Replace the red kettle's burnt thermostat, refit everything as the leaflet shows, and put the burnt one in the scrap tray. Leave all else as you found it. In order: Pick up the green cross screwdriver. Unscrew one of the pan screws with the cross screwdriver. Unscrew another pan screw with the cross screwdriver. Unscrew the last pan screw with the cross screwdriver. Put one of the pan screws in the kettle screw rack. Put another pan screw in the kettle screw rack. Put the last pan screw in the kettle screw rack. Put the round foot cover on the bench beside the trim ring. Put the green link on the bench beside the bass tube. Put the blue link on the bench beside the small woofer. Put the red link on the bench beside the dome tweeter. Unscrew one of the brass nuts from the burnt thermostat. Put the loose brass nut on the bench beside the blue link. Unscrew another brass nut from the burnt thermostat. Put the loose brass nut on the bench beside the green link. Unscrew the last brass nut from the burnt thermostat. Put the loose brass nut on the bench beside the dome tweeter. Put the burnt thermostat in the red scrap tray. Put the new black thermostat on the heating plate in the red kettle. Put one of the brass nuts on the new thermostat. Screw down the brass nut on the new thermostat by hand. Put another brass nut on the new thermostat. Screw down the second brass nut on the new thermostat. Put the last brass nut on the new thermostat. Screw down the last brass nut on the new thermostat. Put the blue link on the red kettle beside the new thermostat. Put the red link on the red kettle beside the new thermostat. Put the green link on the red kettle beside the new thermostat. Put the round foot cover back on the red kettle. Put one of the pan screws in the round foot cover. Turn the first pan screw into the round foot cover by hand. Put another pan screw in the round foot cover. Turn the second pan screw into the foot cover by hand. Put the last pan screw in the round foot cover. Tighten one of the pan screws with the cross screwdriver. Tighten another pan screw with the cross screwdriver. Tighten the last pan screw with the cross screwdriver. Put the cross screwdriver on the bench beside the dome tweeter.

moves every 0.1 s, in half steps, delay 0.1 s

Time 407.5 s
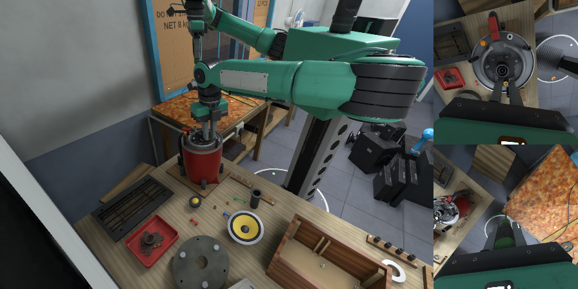C537 R486549470500600500477500597029e501521557 L502595388500600500586500551015e574526331

hold
hold
hold
L504498499500508500500
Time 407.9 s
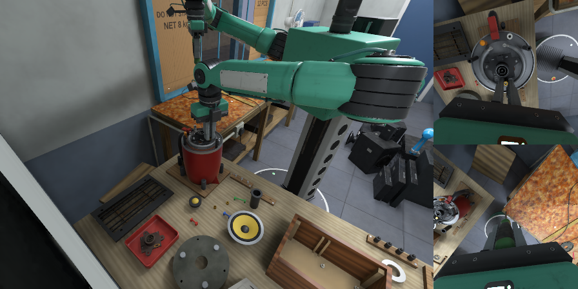C537 R486549470500600500477500597029e501521557 L503595388500600500586500551009e575525331

L504498499500542500500
L504498499500580500500
L503500500500598500500
L503500500500600500500
